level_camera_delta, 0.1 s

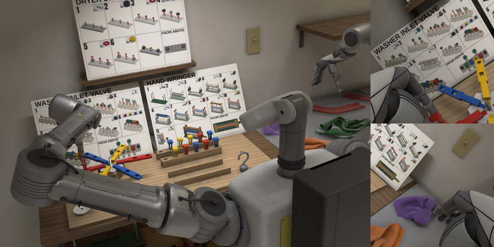R 485 575 1474, 0 100 0, -46 0 89, 104, tips 9 -10 133, 25 112 135, 7 113 135, -11 113 131. L -399 642 1221, 3 100 4, 34 3 -94, 4, tips 16 -36 134, 17 -63 135, 7 -49 68, -11 -46 60. Base. Camera 826, -3 42 91, 100 8 0

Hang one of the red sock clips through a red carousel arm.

R500500501500500500500t500500500 L500503502498499499496t504470487i505530485m500500500r500500500 B500500500
